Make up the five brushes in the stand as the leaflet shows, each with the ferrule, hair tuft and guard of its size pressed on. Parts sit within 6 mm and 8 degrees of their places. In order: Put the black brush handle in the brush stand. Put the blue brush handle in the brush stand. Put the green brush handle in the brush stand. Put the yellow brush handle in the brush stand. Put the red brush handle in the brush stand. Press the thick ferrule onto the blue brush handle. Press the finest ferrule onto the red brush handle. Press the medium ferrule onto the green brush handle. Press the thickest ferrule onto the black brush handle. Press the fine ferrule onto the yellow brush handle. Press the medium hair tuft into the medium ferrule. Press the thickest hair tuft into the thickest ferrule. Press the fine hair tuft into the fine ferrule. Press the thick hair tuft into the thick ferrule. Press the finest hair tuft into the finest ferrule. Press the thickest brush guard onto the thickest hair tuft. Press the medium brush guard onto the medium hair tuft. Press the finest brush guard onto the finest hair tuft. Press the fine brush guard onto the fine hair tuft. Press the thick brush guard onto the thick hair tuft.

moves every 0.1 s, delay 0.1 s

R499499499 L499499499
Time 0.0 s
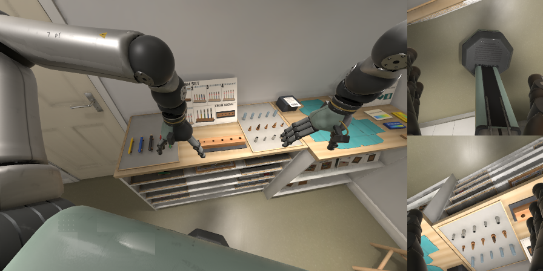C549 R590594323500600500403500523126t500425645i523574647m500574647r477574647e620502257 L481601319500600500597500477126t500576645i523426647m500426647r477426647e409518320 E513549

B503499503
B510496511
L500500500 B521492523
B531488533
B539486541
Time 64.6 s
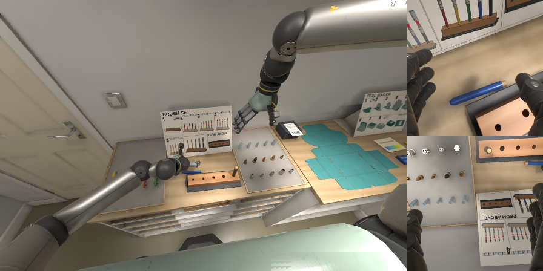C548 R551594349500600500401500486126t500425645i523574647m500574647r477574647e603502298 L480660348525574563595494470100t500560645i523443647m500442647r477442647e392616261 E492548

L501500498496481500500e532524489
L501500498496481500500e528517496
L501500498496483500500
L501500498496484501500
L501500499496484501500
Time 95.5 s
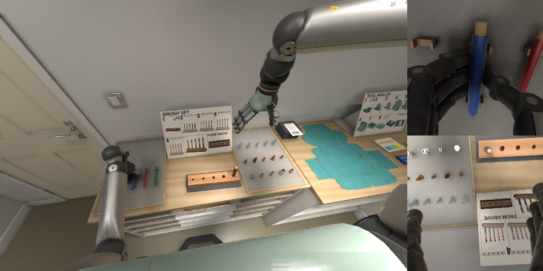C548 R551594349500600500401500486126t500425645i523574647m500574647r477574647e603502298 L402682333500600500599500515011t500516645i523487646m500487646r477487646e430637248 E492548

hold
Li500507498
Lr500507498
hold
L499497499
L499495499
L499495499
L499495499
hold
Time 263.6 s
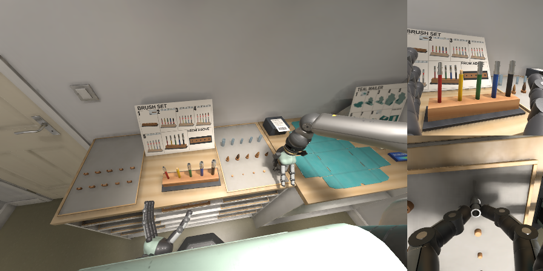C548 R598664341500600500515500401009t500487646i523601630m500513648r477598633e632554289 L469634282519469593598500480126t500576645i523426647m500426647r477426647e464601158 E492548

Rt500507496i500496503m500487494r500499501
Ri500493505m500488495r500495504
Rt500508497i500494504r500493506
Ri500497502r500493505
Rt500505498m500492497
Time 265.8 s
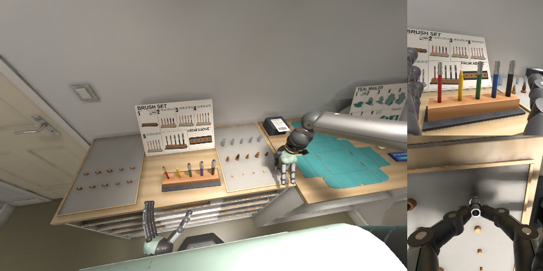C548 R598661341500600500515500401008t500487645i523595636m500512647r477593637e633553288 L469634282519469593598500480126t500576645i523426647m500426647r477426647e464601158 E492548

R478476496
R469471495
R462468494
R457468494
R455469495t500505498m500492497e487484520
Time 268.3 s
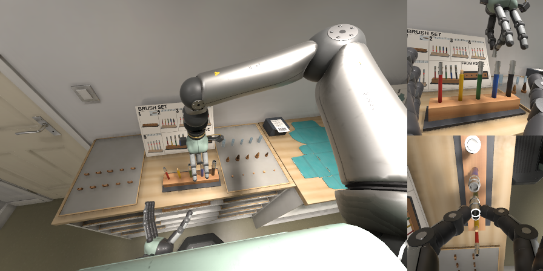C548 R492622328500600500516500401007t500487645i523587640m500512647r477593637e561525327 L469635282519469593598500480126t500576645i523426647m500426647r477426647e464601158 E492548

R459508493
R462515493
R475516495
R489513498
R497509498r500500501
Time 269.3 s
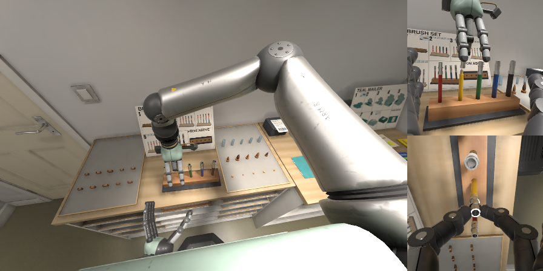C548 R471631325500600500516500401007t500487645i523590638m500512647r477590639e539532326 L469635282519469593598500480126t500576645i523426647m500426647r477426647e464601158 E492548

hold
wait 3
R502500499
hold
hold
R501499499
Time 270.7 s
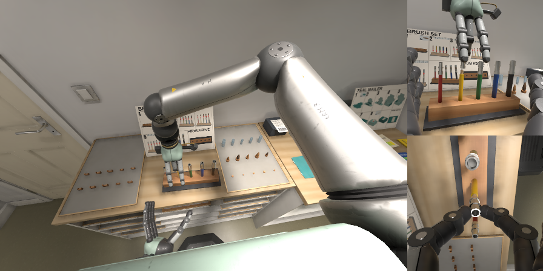C548 R471631326500600500516500401007t500487645i523590638m500512647r477590639e539532326 L469635282519469593598500480126t500576645i523426647m500426647r477426647e464601158 E492548

R500502499
R501502499
R501502499
R501503499
R500503499
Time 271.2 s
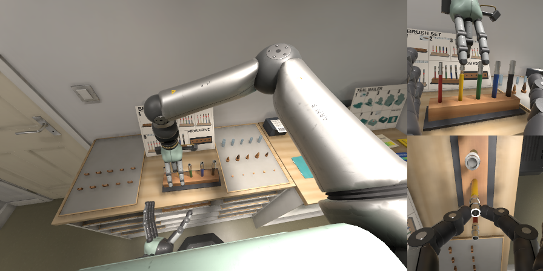C548 R471632326500600500516500401007t500487645i523590638m500512647r477590639e539533326 L469635282519469593598500480126t500576645i523426647m500426647r477426647e464601158 E492548

R500502499
R501502499
R501502499
R501503499
hold
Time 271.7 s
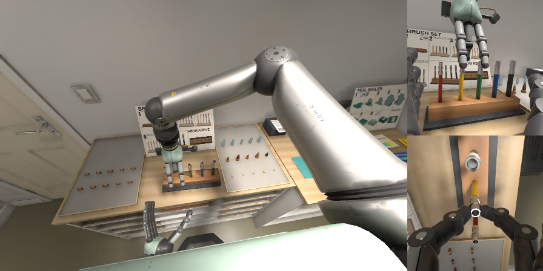C548 R471634326500600500516500401007t500487645i523590638m500512647r477590639e539534327 L469635282519469593598500480126t500576645i523426647m500426647r477426647e464601158 E492548

R500501499
R500501499
hold
R501501499
hold
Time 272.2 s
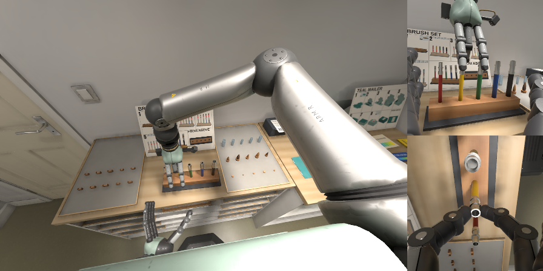C548 R471635326500600500516500401007t500487645i523590638m500512647r477590639e538534327 L469635282519469593598500480126t500576645i523426647m500426647r477426647e464601158 E492548

R501501499
Ri500499501m500493497
R501502499t500504498i500497502m500491496r500498501
R500502499t500505498i500495503r500497502
R500502499t500506498i500495503m500490496r500496502
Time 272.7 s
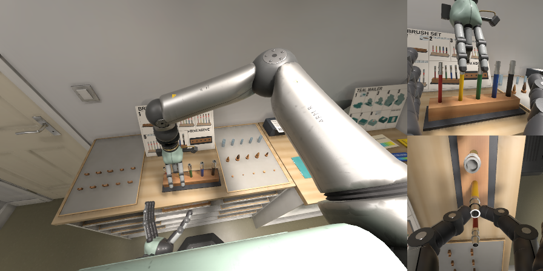C548 R471636326500600500516500401007t500487645i523589640m500511646r477589640e538535327 L469635282519469593598500480126t500576645i523426647m500426647r477426647e464601158 E492548

Rt500507497i500495503m500490496r500495503
R501501499t500508497i500495503m500489496r500495503
Ri500496502r500495503
Ri500497501
R501499499
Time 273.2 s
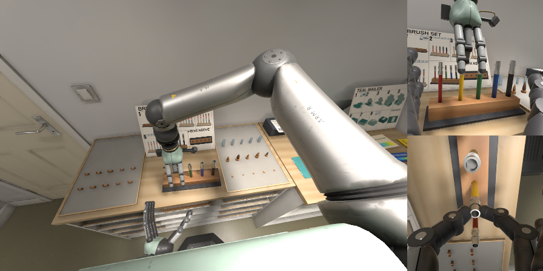C548 R470636326500600500516500401006t500487645i523582644m500511646r477582644e538535327 L469635282519469593598500480126t500576645i523426647m500426647r477426647e464601158 E492548

Ri500497501
hold
R500500499
Rt500504499m500493498
R501501499t500501500i500501500m500499500
Rt500499500m500501500
hold
Rt500499500m500501500
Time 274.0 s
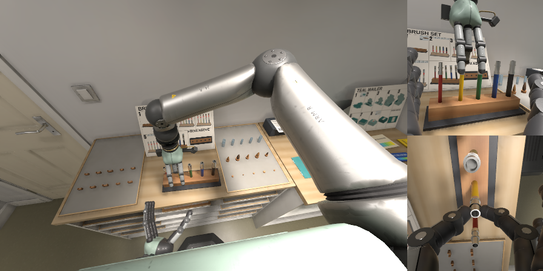C548 R471636326500600500516500401008t500487645i523579645m500513646r477581644e538535327 L469635282519469593598500480126t500576645i523426647m500426647r477426647e464601158 E492548

Rt500499500
Rt500495500m500504500
Rt500490500i500510494m500509500r500510494
Rt500492500i500514492r500515490
Ri500514492m500505500r500516489
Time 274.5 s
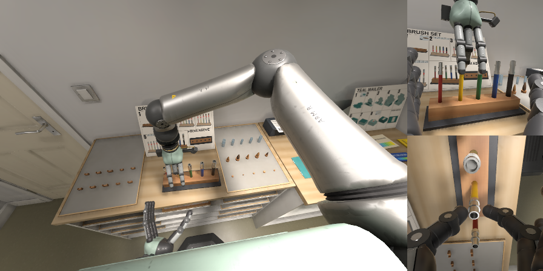C548 R471636326500600500516500401021t500480645i523584642m500519646r477585642e538535327 L469635282519469593598500480126t500576645i523426647m500426647r477426647e464601158 E492548

Ri500513491r500512491
Ri500509493r500508494
Rr500505496
Ri500504496
Rr500501499
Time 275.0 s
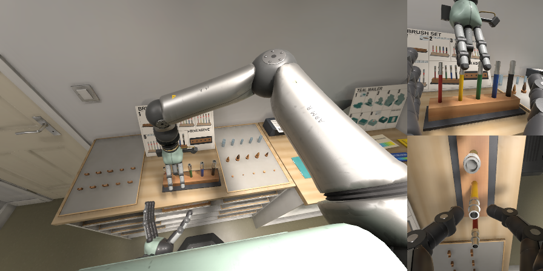C548 R471636326500600500516500401027t500477645i523600631m500522646r477601630e538535327 L469635282519469593598500480126t500576645i523426647m500426647r477426647e464601158 E492548

Ri500503498r500501499
Ri500504496
Ri500503497
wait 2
R501498499t500499500
R501497499
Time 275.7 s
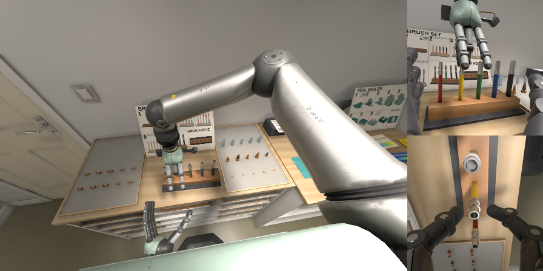C548 R471636326500600500516500401027t500477645i523602629m500522646r477602629e538535327 L469635282519469593598500480126t500576645i523426647m500426647r477426647e464601158 E492548

R501494499
R501491499
R501488500
R505486501
R521484506500501500500
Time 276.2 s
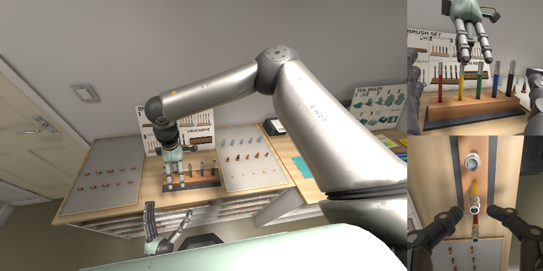C548 R471633326500600500516500401028t500476645i523602629m500522646r477602629e539533327 L469635282519469593598500480126t500576645i523426647m500426647r477426647e464601158 E492548

R538484511
R546489514500501500500
R547495514
R546499514e541496499
R545500513
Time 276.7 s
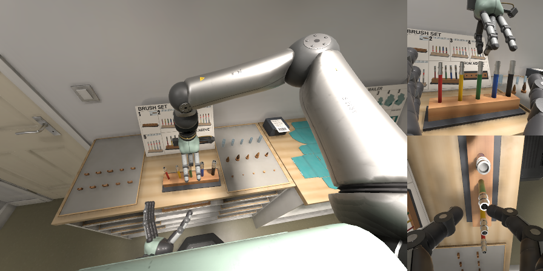C548 R489626332499600500514501401028t500476645i523602629m500522646r477602629e558529328 L469635282519469593598500480126t500576645i523426647m500426647r477426647e464601158 E492548

R543500514
R542500515
R541500516
R540501516e532499491
R536502516
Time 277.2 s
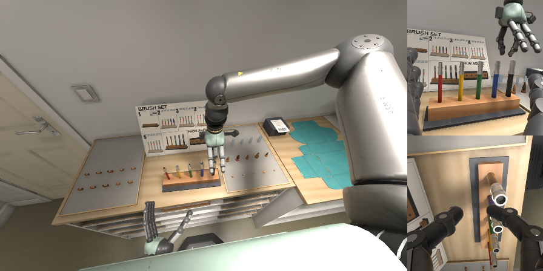C548 R513627341500600500514500401028t500476645i523602629m500522646r477602629e579529325 L469636282519469593598500480126t500576645i523426647m500426647r477426647e464601158 E492548

R532505517
R527517519
R523530519
R520538518
R517540516
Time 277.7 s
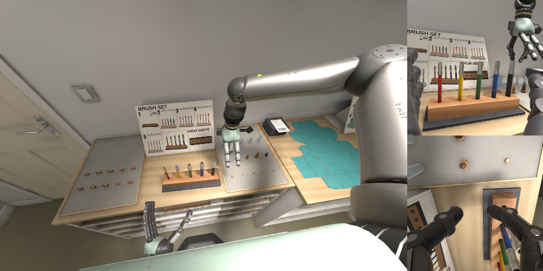C548 R529635351500600500514500401028t500476645i523602629m500522646r477602629e590533323 L469635282519469593598500480126t500576645i523426647m500426647r477426647e464601158 E492548

R514541510e499521504
R509539505
R504532502
R502527500
R500524499
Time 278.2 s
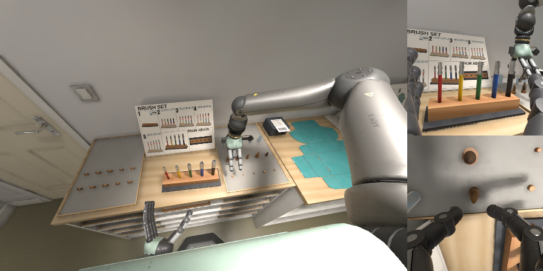C548 R536656356500600500514500401028t500476645i523602629m500522646r477602629e590544325 L469635282519469593598500480126t500576645i523426647m500426647r477426647e464601158 E492548

R499520499
R498514499
R499510498
R499505499
hold
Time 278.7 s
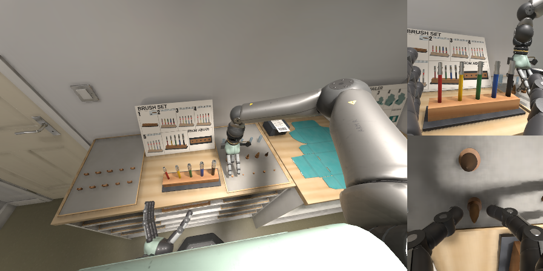C548 R536666356500600500514500401028t500476645i523602629m500522646r477602629e588551326 L469635282519469593598500480126t500576645i523426647m500426647r477426647e464601158 E492548

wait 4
R499499499
R498499499
hold
hold
R500499499
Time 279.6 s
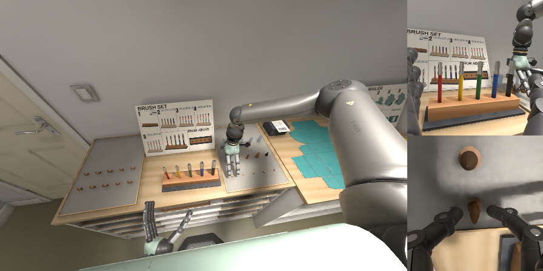C548 R535666356500600500514500401028t500476645i523602629m500522646r477602629e587551326 L469635282519469593598500480126t500576645i523426647m500426647r477426647e464601158 E492548

hold
R500498499
hold
R499498499
R499498499499499500500
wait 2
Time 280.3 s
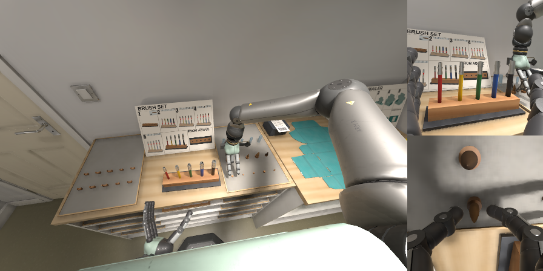C548 R535666356500600499515499401028t500476645i523602629m500522646r477602629e587551326 L469635282519469593598500480126t500576645i523426647m500426647r477426647e464601158 E492548

hold
Rt500504500m500497500
Rt500506500m500495500
hold
Rt500506500m500495500
Rt500506500m500495500
Rt500506500m500495500
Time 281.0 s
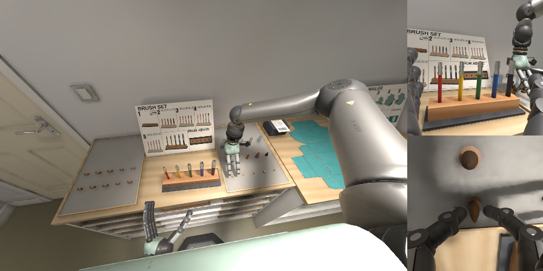C548 R535666356500600499515499401017t500482645i523602629m500517646r477602629e587551326 L469635282519469593598500480126t500576645i523426647m500426647r477426647e464601158 E492548

Rt500506500m500495500
Rt500503500m500495500
Rt500503498i500499501m500496498r500499501
Rt500506497i500495504m500491496r500495504
Rt500508496i500494505m500489494r500494505
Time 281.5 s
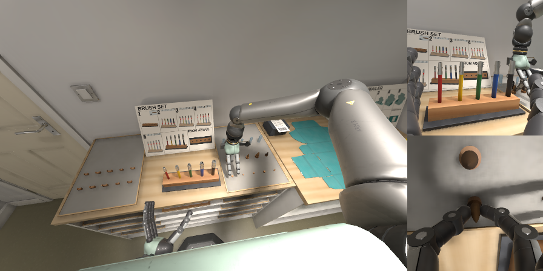C548 R535666356500600499515499401009t500486646i523602629m500513647r477602629e587551326 L469635282519469593598500480126t500576645i523426647m500426647r477426647e464601158 E492548

Ri500494505m500489495r500494505
Ri500494505m500489496r500494505
Ri500493505r500494505
Ri500493505r500493505
Ri500493504m500488495r500493504
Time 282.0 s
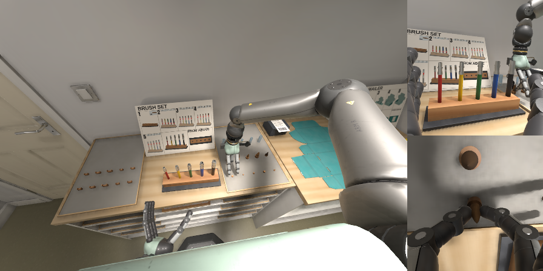C548 R535666356500600499515499401008t500487645i523593636m500513646r477594636e587551326 L469635282519469593598500480126t500576645i523426647m500426647r477426647e464601158 E492548

Ri500493504r500496503
Ri500493504r500495503
Ri500493504r500495503
Ri500494503r500498501
Rr500499501
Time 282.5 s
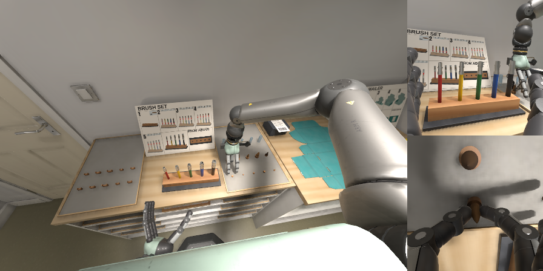C548 R535666356500600499515499401008t500487645i523583643m500512646r477585642e587551326 L469635282519469593598500480126t500576645i523426647m500426647r477426647e464601158 E492548

Ri500497501r500498501
Ri500498501r500499500
Rr500502499
R499499499r500500499
R499497499
R499495499r500499500
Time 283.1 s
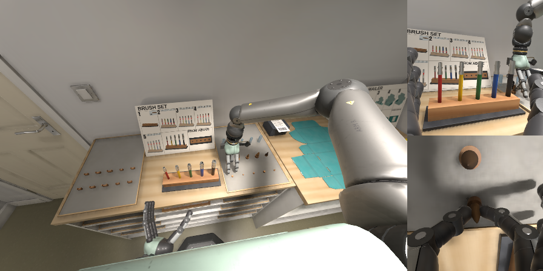C548 R535666356500600499515499401008t500487645i523578645m500512646r477584643e587551326 L469635282519469593598500480126t500576645i523426647m500426647r477426647e464601158 E492548

R499490499r500496502
R499484499r500495502
R497474498e502482498
R494463495
R492455493
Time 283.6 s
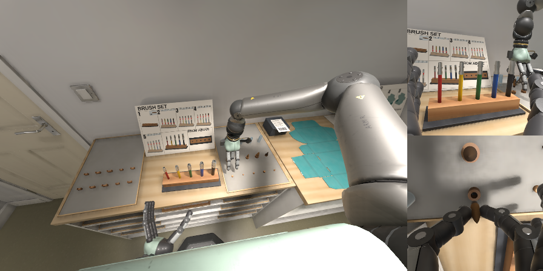C548 R534657356500600500515500401008t500487645i523578645m500512646r477578645e588546325 L469635282519469593598500480126t500576645i523426647m500426647r477426647e464601158 E492548

R489451491
R486450488500500499500
R484452484
R481458480e494474496
R479467477500501500500
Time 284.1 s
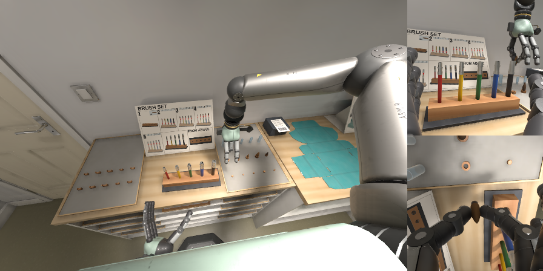C548 R527631350500600500515500401008t500487645i523578645m500512646r477578645e589532322 L469635282519469593598500480126t500576645i523426647m500426647r477426647e464601158 E492548

R475479476
R470492475
R464498475
R458499474
R455499475e459497508
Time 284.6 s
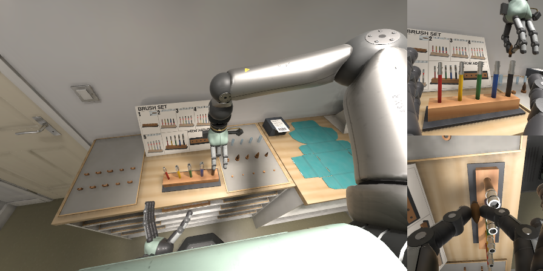C548 R511624337500600500514500401008t500487645i523578645m500512646r477578645e580527324 L469635282519469593598500480126t500576645i523426647m500426647r477426647e464601158 E492548

R455500478
R456501485
R457503490
R466503494
R481503496
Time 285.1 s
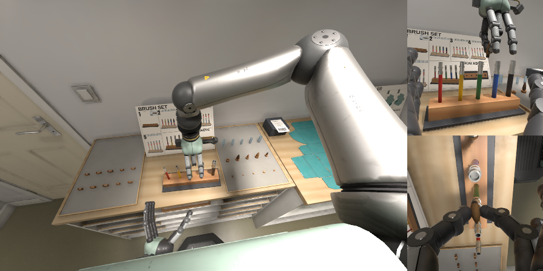C548 R488625328501600500514500401008t500487645i523578645m500512646r477578645e558527327 L469636282519469593598500480126t500576645i523426647m500426647r477426647e464601158 E492548

R493503498
R499502498
R501501498
hold
R500500499
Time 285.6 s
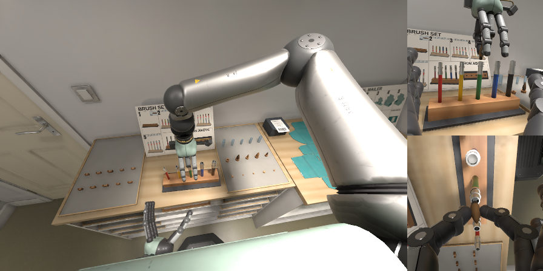C548 R484627328500600500514500401008t500487645i523578645m500512646r477578645e552529327 L469636282519469593598500480126t500576645i523426647m500426647r477426647e464601158 E492548

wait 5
R501500499
hold
hold
hold
R501499499499500499500
R501500500497500499500
R501500500496500500500
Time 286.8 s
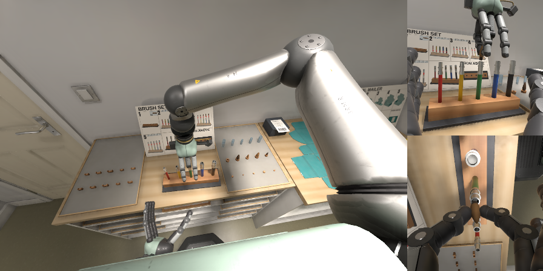C548 R484627328501600499514499401008t500487645i523578645m500512646r477578645e552529328 L469636282519469593598500480126t500576645i523426647m500426647r477426647e464601158 E492548

R501500500497500500500
R501501500498500500500
R501502499
R500502499
R500502499
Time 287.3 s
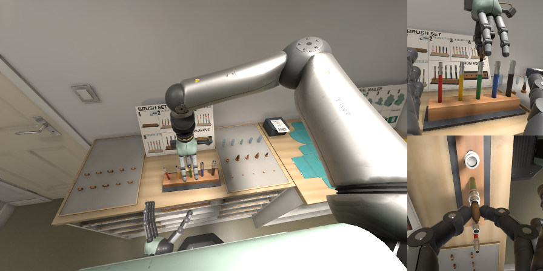C548 R485628328501600494514494401008t500487645i523578645m500512646r477578645e553530328 L469636282519469593598500480126t500576645i523426647m500426647r477426647e464601158 E492548

R501502499
R501503499
R501503499
R500503499
R500502499
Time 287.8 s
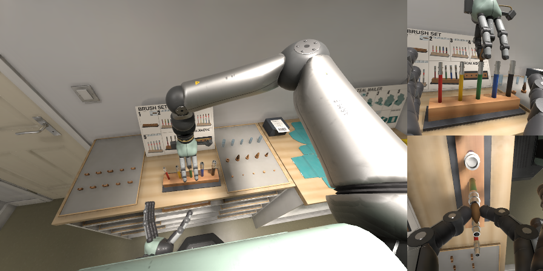C548 R485630328501600494514494401008t500487645i523578645m500512646r477578645e553531328 L469636282519469593598500480126t500576645i523426647m500426647r477426647e464601158 E492548

R500501499
R500501499
R501501499
R501502499
hold
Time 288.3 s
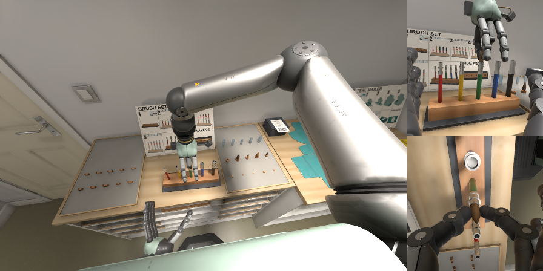C548 R485631328501600494514494401007t500487645i523578645m500512646r477578645e552532328 L469636282519469593598500480126t500576645i523426647m500426647r477426647e464601158 E492548

R500502499
R500503499
hold
R501499499
hold
hold
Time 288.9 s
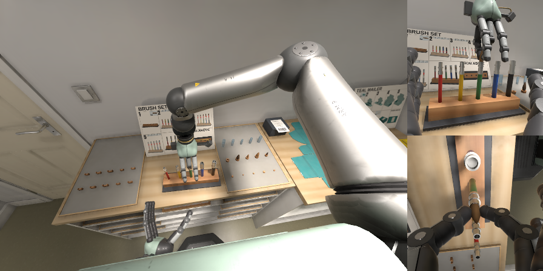C548 R485631328501600494514494401007t500487644i523578645m500512646r477578645e552532329 L469636282519469593598500480126t500576645i523426647m500426647r477426647e464601158 E492548

R500500499
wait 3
R501499499
R501498499
R500497499t500505499m500489496
R499496499t500503499i500502499m500493497r500502499
Rt500503500i500506497m500494498r500506497
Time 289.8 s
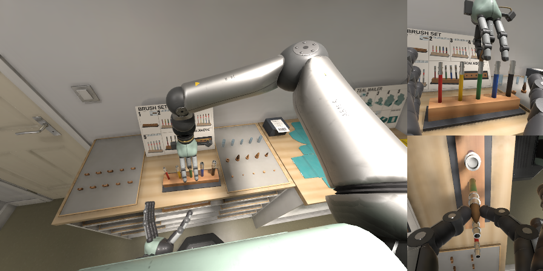C548 R485630328501600494514494401008t500487645i523578645m500512646r477578645e552532328 L469636282519469593598500480126t500576645i523426647m500426647r477426647e464601158 E492548

Rt500503499i500509496r500509496
Ri500508496r500508496
Ri500506497r500506497
hold
Ri500503498
R501500499i500504497r500501499
R501501499
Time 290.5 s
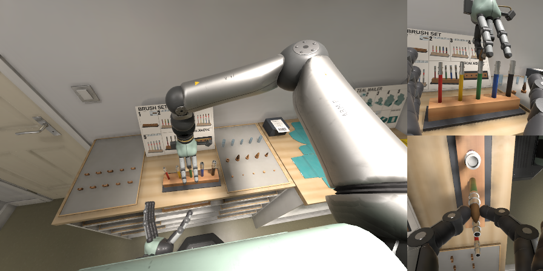C548 R485630328501600494514494401009t500486645i523589640m500512646r477589640e552532328 L469636282519469593598500480126t500576645i523426647m500426647r477426647e464601158 E492548

R500502499i500501499r500501499
hold
R500500499
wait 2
Rt500502499i500499500m500496498
R501499499t500501500i500499500m500499500
Rt500499500i500501500m500501500
Ri500501500
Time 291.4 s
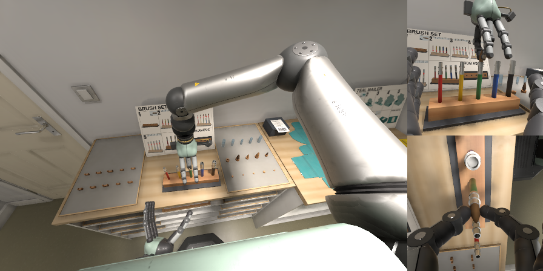C548 R485630328501600494514494401010t500486645i523590638m500513646r477590639e552532328 L469636282519469593598500480126t500576645i523426647m500426647r477426647e464601158 E492548

Rt500499500m500501500
Rt500498500m500501500
Rt500496500m500503500
Rt500492500i500504497m500507500r500505497
Rt500492500i500508494m500507500r500509494
Ri500509493r500509493
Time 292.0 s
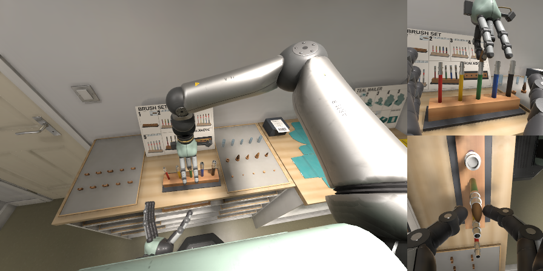C548 R485630328501600494514494401020t500480645i523593637m500518647r477592637e552532328 L469636282519469593598500480126t500576645i523426647m500426647r477426647e464601158 E492548

Ri500507494r500507494
Ri500505496r500505496
hold
Rr500502499
R500498499t500498500m500502500
